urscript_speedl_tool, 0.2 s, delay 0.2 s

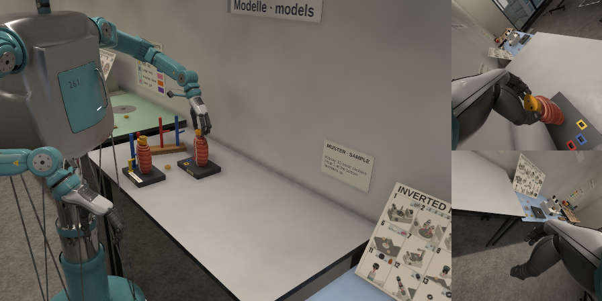R -301 575 777, 1 100 0, 97 -1 -24, 65, tips 15 7 125, 21 87 126, 4 87 125. L -101 567 1464, 3 100 0, -58 1 81, 40, tips 15 -16 124, 22 -72 125, 4 -70 125. Base. Camera 750, 0 41 91, 100 0 0

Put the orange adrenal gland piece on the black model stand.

speedl(in_tool([0.000, 0.000, 0.000, 0.00, 0.00, 0.00]), a=5) # right
rq_move(81) # right
set_thumb([0.000, 0.000, 0.000]) # right
set_index([0.000, 0.000, 0.000]) # right
set_middle([0.000, 0.000, 0.000]) # right
speedl(in_tool([-0.003, 0.001, 0.007, 0.00, 0.00, 0.00]), a=5) # left
rq_move(187) # left
set_thumb([0.000, 0.000, 0.000]) # left
set_index([0.000, 0.000, 0.000]) # left
set_middle([0.000, 0.000, 0.000]) # left
set_base([0.000, 0.000, 0.00])
